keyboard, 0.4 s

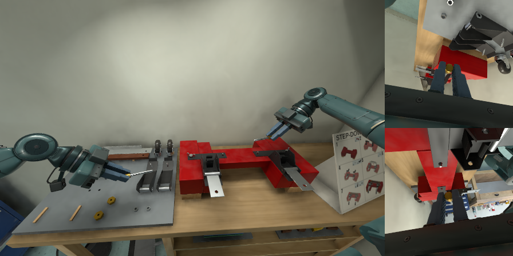R 326 300 434, -68 71 -19, 29 2 -96, 14. L -216 340 273, 67 71 20, -29 0 96, 14. Base. Head -15 31. Camera 525, 0 52 86, 100 0 0

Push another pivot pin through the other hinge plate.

R> x13 L> x13 B -2 -13 -2.4
